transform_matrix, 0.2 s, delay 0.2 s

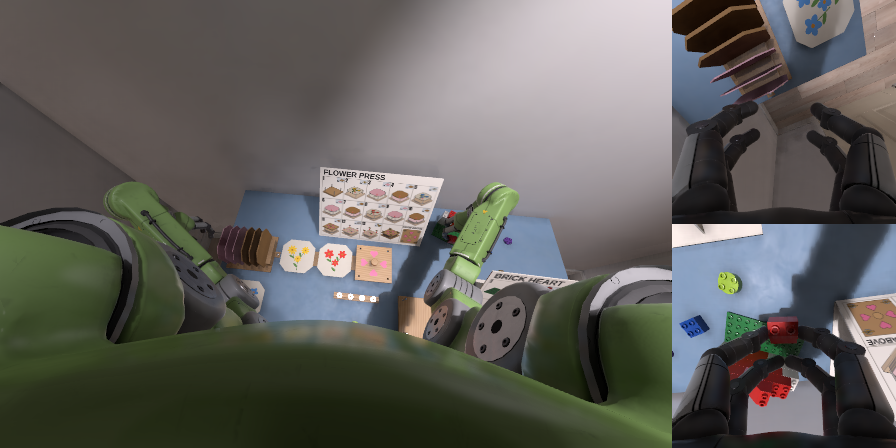R 456 -402 883, 0 0 -100, 11 99 0, 26, tips 18 -22 147, 18 21 147, -18 8 142, -18 -8 142. L 291 472 992, -1 0 -100, -89 45 1, 58, tips 19 37 146, 18 -37 147, -18 -37 147, -18 37 146. Base. Camera 93 4 1666, 41 5 -91, 11 -99 0
right matrix: -0.994 0.111 0.004 0.456 0.111 0.994 -0.003 -0.402 -0.004 -0.002 -1.000 0.883; gripper: 0.026; thumb: 0.018 -0.022 0.147; index: 0.018 0.021 0.147; middle: -0.018 0.008 0.142; ring: -0.018 -0.008 0.142
left matrix: -0.449 -0.894 -0.006 0.291 -0.894 0.449 0.000 0.472 0.003 0.005 -1.000 0.992; gripper: 0.058; thumb: 0.019 0.037 0.146; index: 0.018 -0.037 0.147; middle: -0.018 -0.037 0.147; ring: -0.018 0.037 0.146
base: 0.000 0.000 0.000

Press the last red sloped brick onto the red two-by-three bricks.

right matrix: -0.989 -0.150 0.004 0.468 -0.150 0.989 -0.004 -0.400 -0.004 -0.004 -1.000 0.910; gripper: 0.012; thumb: 0.018 -0.011 0.143; index: 0.018 0.006 0.142; ring: -0.018 -0.007 0.142
left matrix: -0.449 -0.894 -0.006 0.291 -0.894 0.449 -0.002 0.473 0.005 0.005 -1.000 0.991; gripper: 0.057
base: 0.000 0.001 0.000
